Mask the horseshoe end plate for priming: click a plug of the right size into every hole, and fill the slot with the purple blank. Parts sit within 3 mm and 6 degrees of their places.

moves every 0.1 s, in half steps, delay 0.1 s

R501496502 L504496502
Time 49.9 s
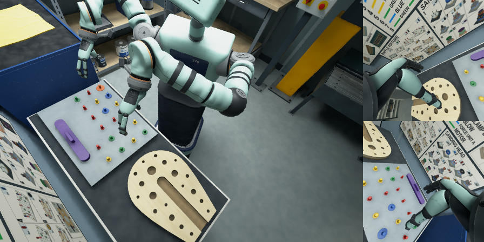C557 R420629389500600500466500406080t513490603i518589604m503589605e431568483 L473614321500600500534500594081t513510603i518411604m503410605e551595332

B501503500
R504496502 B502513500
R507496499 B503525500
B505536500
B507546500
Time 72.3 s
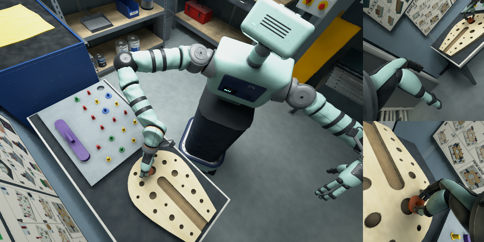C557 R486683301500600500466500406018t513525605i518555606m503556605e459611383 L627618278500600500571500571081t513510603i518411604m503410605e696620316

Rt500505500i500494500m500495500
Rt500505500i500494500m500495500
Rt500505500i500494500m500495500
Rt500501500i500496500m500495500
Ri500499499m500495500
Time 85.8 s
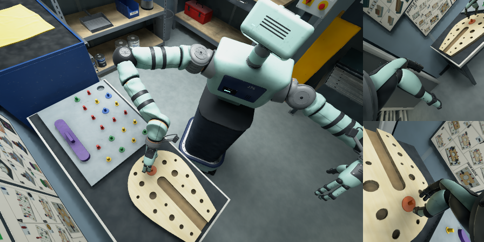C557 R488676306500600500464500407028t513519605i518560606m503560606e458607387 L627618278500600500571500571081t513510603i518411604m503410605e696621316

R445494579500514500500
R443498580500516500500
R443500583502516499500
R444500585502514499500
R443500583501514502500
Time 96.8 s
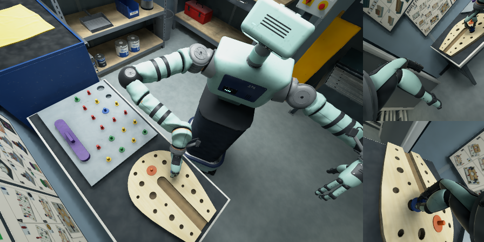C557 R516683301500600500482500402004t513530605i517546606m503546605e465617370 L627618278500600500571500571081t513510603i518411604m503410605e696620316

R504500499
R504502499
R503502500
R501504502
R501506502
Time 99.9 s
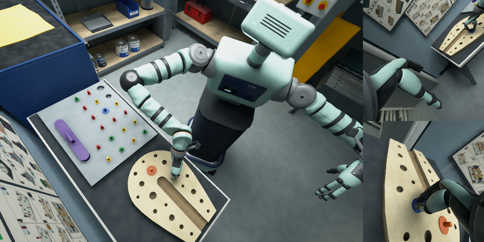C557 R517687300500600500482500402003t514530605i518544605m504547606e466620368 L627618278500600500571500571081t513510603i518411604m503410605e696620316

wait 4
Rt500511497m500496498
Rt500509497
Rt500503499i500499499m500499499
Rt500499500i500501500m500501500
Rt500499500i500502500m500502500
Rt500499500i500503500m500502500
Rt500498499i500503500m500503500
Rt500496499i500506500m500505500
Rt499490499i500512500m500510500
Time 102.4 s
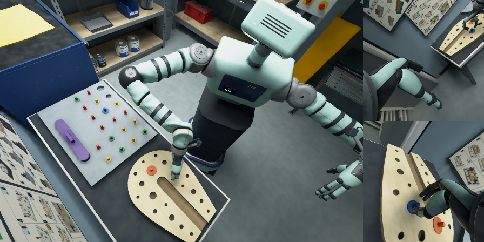C557 R517681300500600500482500402028t513519604i518560605m504560606e465616369 L627618278500600500571500571081t513510603i518411604m503410605e696620316

R451466541500510500500
R435480554502514499500
R430490563502514499500
R428498567501514502500
R427498565501516502500
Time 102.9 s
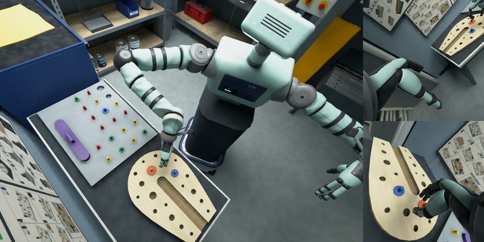C557 R503673312501600500472500404028t513519604i518560605m504560606e458608386 L627618278500600500571500571081t513510603i518411604m503410605e696621316

R426492561500516500500
R423492561500516500500
R421496562501516502500
R424498562503516500500
R427500563502516499500
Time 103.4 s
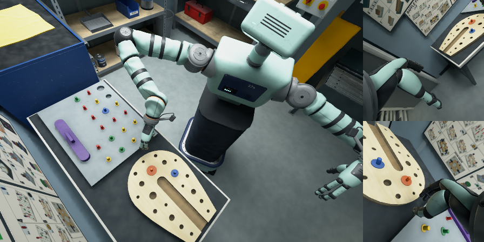C557 R480673331500600500457500410028t513519604i518560605m504560606e457599415 L627618278500600500571500571081t513510603i518411604m503410605e696621316

R427500563500516500500
R424498562501516502500
R421498565501516502500
R420502566500516500500
R421502565500516500500e523482545
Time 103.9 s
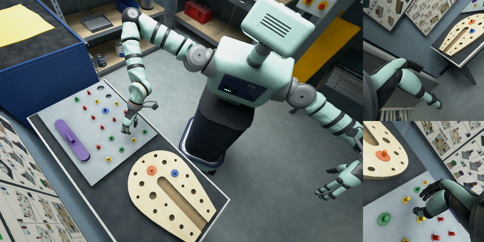C557 R458674348500600500444500417028t513519604i518560605m504560606e463590432 L627618278500600500571500571081t513510603i518411604m503410605e696621316

R425500564501516502500
R427500565500516500500
R426500568500516500500
R428500567501514502500
R430500563501514502500
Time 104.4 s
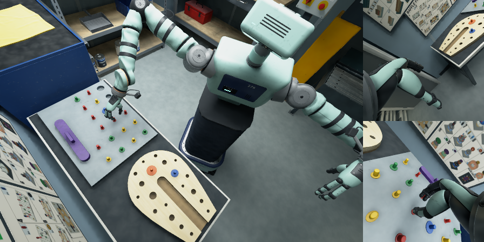C557 R439674365501600500433500426028t513519604i518560605m504560606e468586440 L627618278500600500571500571081t513510603i518411604m503410605e696621316

R435504556500514500500
R441508551500514500500
R457518542501510502500
R471528528501506502500
R486528514
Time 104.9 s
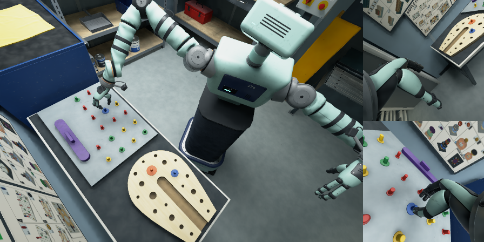C557 R423678379501600500425501434028t513519604i518560605m504560606e470585441 L627618278500600500571500571081t513510603i518411604m503410605e696621316

R498520504
R503508500
hold
hold
hold
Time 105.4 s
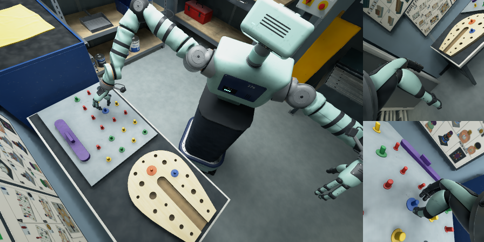C557 R421683381500600501424501435028t513519604i518560605m504560606e468587440 L627618278500600500571500571081t513510603i518411604m503410605e696621316

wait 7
R500502497
R499508496
R499512496
R499512498
R500512500
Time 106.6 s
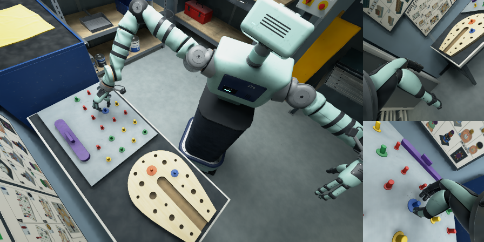C557 R421685380500600501424501435028t513519604i518560605m504560606e466589438 L627618278500600500571500571081t513510603i518411604m503410605e696621316

R500510500
R500506500
R501504502
hold
hold
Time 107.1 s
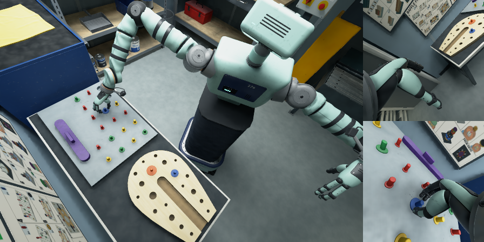C557 R420688379500600501424501435028t513519604i518560605m504560606e465591437 L627618278500600500571500571081t513510603i518411604m503410605e696621316

hold
Rt500505500i500495500m500494500
hold
Ri500495500m500494499
Rt500504500i500495500m500494499
Ri500495500m500494500
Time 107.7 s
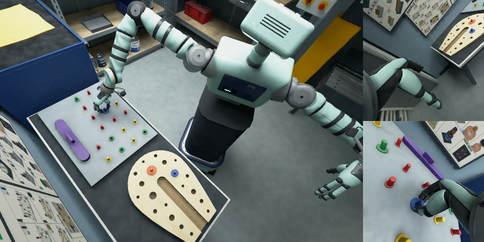C557 R420688379500600501424501435018t513523604i518555605m504553605e465591437 L627618278500600500571500571081t513510603i518411604m503410605e696621316

Rt500503500i500495500
Rt499504500i500495500m500495500
Ri500495500m500495500
Rt500504500i500494500m500495500
Rt500499500i500494500m500499500
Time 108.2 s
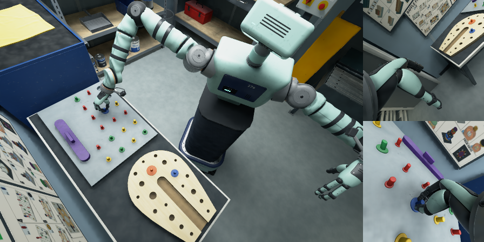C557 R420688379500600501424501435007t513527605i518547606m504546606e465591437 L627618278500600500571500571081t513510603i518411604m503410605e696621316

Rt500503499i500498499m500499499
Rt501508497i499496497m500498498
Rt501508498i499498498
hold
Rt500506499i500497498
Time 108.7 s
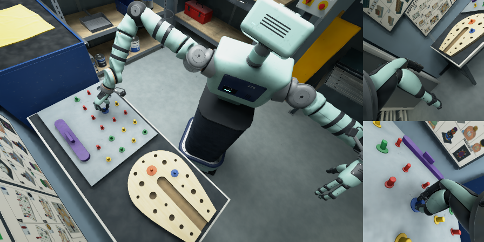C557 R420688379500600501424501435005t513529604i518547606m503546605e465591437 L627618278500600500571500571081t513510603i518411604m503410605e696621316

Rt500505499
hold
R503496500
hold
hold
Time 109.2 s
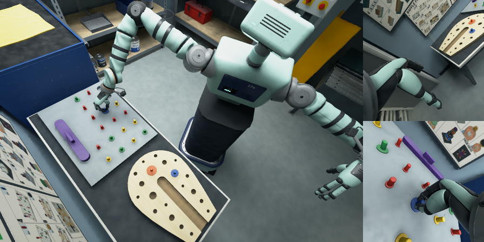C557 R420688379500600501424501435005t513528604i518546605m503546605e465591437 L627618278500600500571500571081t513510603i518411604m503410605e696621316

hold
R502492503
R504484502
R503482500
R500480500
R500474500
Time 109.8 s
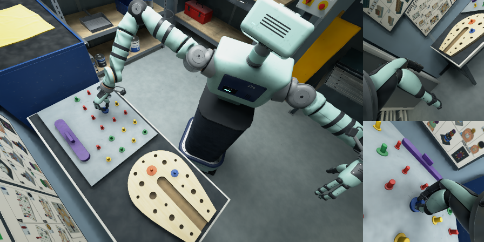C557 R420685379500600501424501435005t513528604i518546605m503546605e466589438 L627618278500600500571500571081t513510603i518411604m503410605e696621316

R503468500
R509458495e512488516
R516450485500498500500
R528454465500494500500
R542464447500490500500
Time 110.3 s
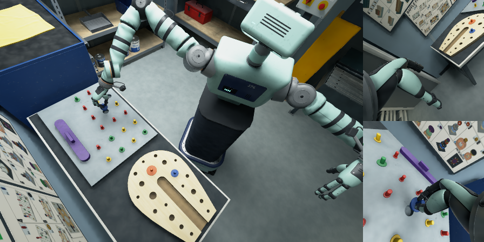C557 R423675376500600501425501434005t513528604i518546605m503546605e469586441 L627618279500600500571500571081t513510603i518411604m503410605e696620316

R551476432500488500500t499506498
R557488424499486498500i499496499
R559494420497486500500i499497499
R560496417498486501500i499496499m500497499
R558496419500486500500t500507498
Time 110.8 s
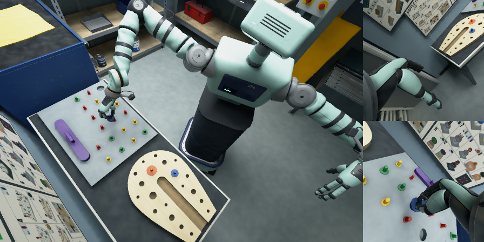C557 R437671356500600500433500426005t512529604i518546605m503546605e466588437 L627618278500600500571500571081t513510603i518411604m503410605e696621316

R555494421499486498500
R556494423499486498500i500495498
R559496423500486500500
R559498426498486501500
R557500427497488500500t499505499i500498499
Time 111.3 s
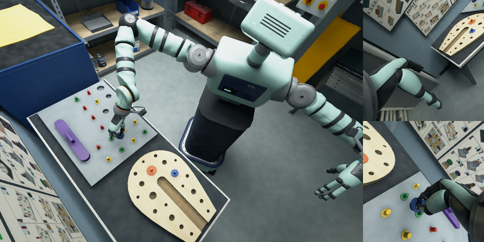C557 R453671333500600501444501417004t512529604i518546605m503546605e459596422 L627618278500600500571500571081t513510603i518411604m503410605e696620316

R558500421499488498500i500497499e488532420
R560500417500486500500
R564496416498486501500t500505498i499498499
R565492421498486501500
R562490423498486501500t500506498i499497499
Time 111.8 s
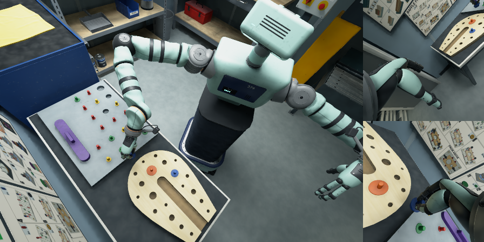C557 R469671311500600501454501411005t512529604i518546605m503546606e456604401 L627618278500600500571500571081t513510603i518411604m503410605e696620316

R559492423497486500500t500507498i500496499
R555496424499486498500m501496498
R553498425500486500500
R556504425498488501500e534518420
R557508427497488500500
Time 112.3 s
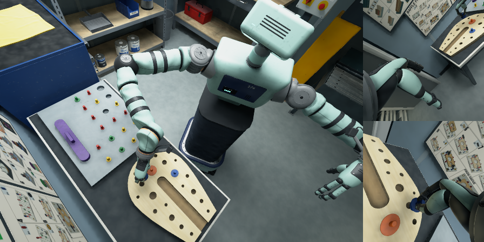C557 R485671289500600501467501406004t512529604i518546605m504546605e460611379 L627618278500600500571500571081t513510603i518411604m503410605e696620316

R546518439497490500500
R531528452497492500500
R516534475498494501500
R507536492
R500528500t501506499i499497499
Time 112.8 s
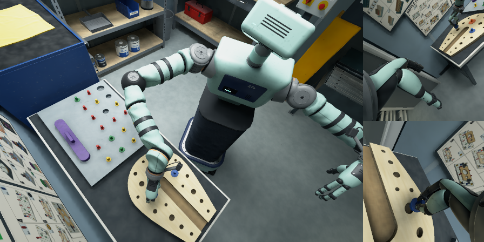C557 R495678275500600501474501403004t512529604i518546605m504546605e469617364 L627618278500600500571500571081t513510603i518411604m503410605e696620316

R498516504t501505499i499498499m500497499
hold
Ri500498499
hold
R500498503
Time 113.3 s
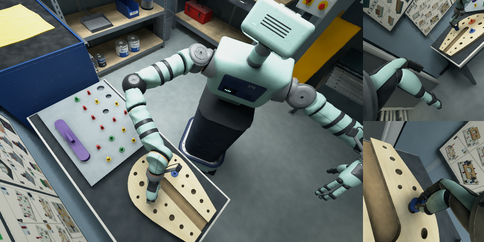C557 R495682275500600501474500403005t513529604i518546605m504546606e469620363 L627618278500600500571500571081t513510603i518411604m503410605e696620316

hold
hold
hold
hold
hold
R498496504
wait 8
R497498502
R497500502
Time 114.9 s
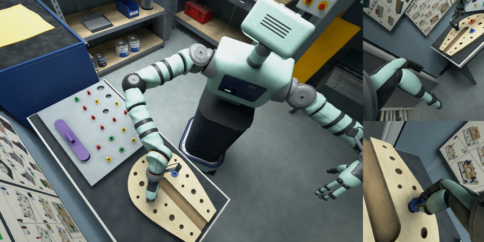C557 R494682276500600500474500403005t513529604i518546605m504546606e469620364 L627618278500600500571500571081t513510603i518411604m503410605e696620316

R497504502
R497506502
R498506501
R500506503
R501508502
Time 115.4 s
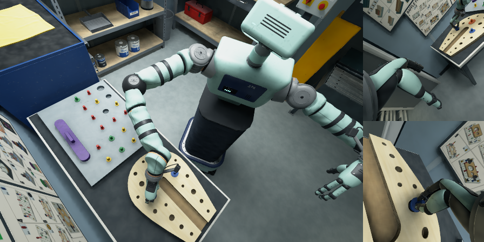C557 R493684276500600500474500403005t513529604i518546605m504546606e469621364 L627618278500600500571500571081t513510603i518411604m503410605e696620316

R501508502
R500508503
R500506503
hold
Rt499506498m500497498
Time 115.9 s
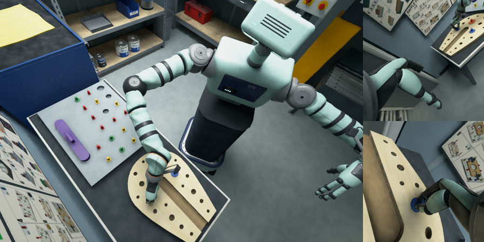C557 R494687276500600500474500403005t513528604i518546605m504545606e469622364 L627618278500600500571500571081t513510603i518411604m503410605e696620316

Rt499507498
Rt499508497i500497499
R497498502
hold
hold
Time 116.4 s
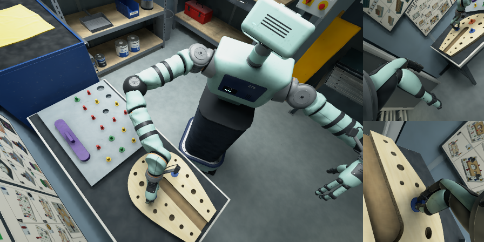C557 R494687276500600501474500403004t513529604i518546605m504545605e469622364 L627618278500600500571500571081t513510603i518411604m503410605e696620316

hold
hold
R498502501
R498504501
R500506503
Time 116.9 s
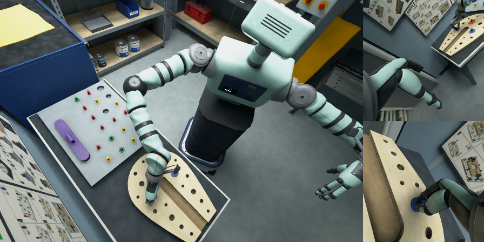C557 R494687276500600500474500403004t513529604i518546605m504545605e469622364 L627618278500600500571500571081t513510603i518411604m503410605e696620316

hold
R497506502
hold
R498500501
R498496501
